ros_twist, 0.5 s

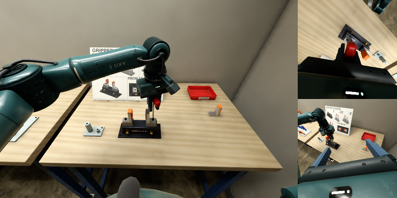R 263 -337 382, 82 36 -45, 45 -89 10, 110. L 448 -74 156, 1 0 -100, -23 97 0, 17. Base. Head -8 39. Camera 114 -11 469, 77 -10 -63, -13 -99 0

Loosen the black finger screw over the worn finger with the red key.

right_twist: {linear: {x: 0.000, y: 0.000, z: 0.000}, angular: {x: 0.00, y: 0.00, z: 0.00}}
right_gripper: {position: 0.110}
left_twist: {linear: {x: 0.003, y: -0.003, z: -0.006}, angular: {x: -0.01, y: -0.01, z: 1.90}}
left_gripper: {position: 0.000}
cmd_vel: {linear: {x: 0.000, y: 0.000}, angular: {z: 0.000}}
head: {pan: 0.00, tilt: 0.00}
